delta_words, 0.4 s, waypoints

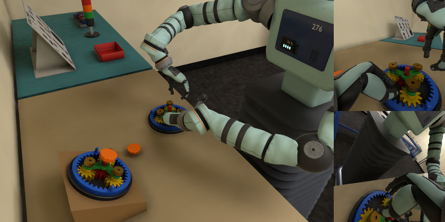R 41 529 823, 0 100 1, 86 1 -51, 36, tips 13 15 104, 18 64 106, 3 63 105. L 22 583 729, 10 73 68, 99 0 -14, 3, tips 12 -28 104, 13 -50 105, 5 -37 63. Base. Camera 620, 0 60 80, 100 0 0

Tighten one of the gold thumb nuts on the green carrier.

R right 1 open 1t500500500i500500500m500500500 L left 1 away 2 tipaway 0 close 1t500499500i500500500m500500500 B500500500
